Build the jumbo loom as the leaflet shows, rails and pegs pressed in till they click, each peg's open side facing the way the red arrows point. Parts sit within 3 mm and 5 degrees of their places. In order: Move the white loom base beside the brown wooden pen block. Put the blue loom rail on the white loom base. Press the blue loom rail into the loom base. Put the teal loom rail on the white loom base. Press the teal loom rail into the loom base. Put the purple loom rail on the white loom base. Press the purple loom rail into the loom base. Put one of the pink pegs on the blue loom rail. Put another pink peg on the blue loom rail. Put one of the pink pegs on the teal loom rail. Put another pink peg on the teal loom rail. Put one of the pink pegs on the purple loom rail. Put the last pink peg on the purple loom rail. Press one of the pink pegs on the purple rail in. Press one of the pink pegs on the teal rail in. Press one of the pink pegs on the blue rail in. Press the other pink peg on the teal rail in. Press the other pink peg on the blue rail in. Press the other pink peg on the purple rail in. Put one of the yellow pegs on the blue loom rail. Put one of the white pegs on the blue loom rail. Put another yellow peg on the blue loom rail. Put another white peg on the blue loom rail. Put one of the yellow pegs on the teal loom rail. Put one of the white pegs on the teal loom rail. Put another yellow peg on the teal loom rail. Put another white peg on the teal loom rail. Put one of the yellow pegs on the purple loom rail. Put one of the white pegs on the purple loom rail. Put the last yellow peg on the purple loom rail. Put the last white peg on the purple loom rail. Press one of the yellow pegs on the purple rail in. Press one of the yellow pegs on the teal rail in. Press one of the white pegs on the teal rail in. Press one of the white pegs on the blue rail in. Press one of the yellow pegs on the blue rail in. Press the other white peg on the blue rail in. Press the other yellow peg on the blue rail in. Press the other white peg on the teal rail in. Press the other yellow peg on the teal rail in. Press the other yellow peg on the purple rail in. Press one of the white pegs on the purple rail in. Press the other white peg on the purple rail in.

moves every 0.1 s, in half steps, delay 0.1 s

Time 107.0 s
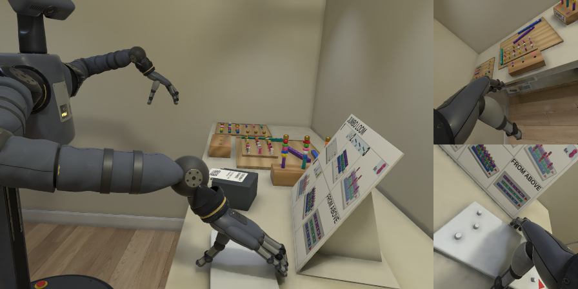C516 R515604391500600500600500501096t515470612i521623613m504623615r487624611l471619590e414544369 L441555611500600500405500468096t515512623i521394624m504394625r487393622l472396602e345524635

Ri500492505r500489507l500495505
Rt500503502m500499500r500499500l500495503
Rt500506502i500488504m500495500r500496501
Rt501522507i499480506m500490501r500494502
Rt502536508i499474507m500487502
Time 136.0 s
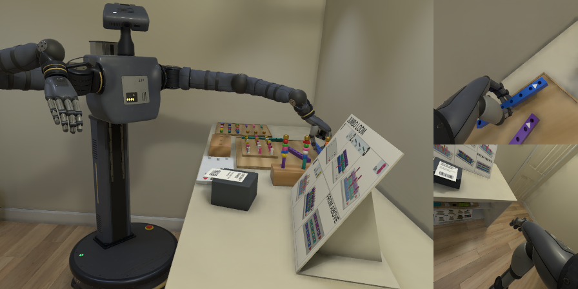C516 R400554472500600500559500419096t515470613i521623613m504624614r487624610l471618591e308524506 L608590575500600500400500509013t515467624i523439625m506439625r490460560l479460554e528533637

Ll500499498
Li500504499r500499499
L500492500t500493498m500504498l500499499
L500470500t500494498i499503499r499499499e503480500
L499444498t500493498r499499499
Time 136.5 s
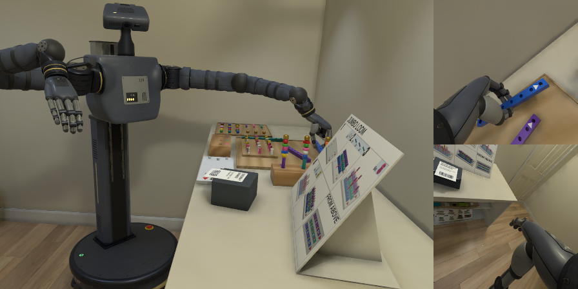C516 R400554472500600500559500419096t515470613i521623613m504624614r487624610l471618591e308524506 L608587576500600500400500509014t515468624i524439625m506439625r490459557l478459551e528532637

L499416498t501492498r499498499
L499400498500498500500t501488496i499505498m499505498
L499392498t501486496i499506498m499506498
L495398496
L480418490t501485495i499508498m500507497e495460496
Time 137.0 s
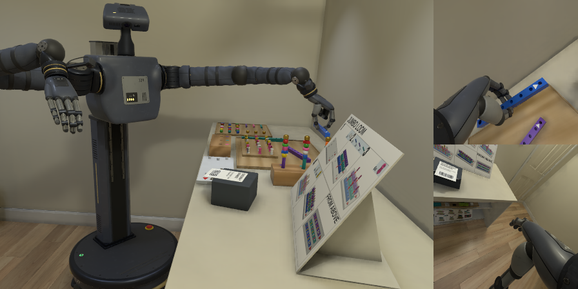C516 R400554472500600500559500419096t515470613i521623613m504624614r487624610l471618591e308525506 L608565575500600500400500508013t515468623i524439625m506439625r489457556l478458551e528523637

L461442485t501486496i499507498e497466510
L437472480t501487496e501480524
L418494475502498499500t501489497i499506498m500506498e500492533
L403502468t501490497i499505498m500505498e501494524
L395500462t501491498e500492513
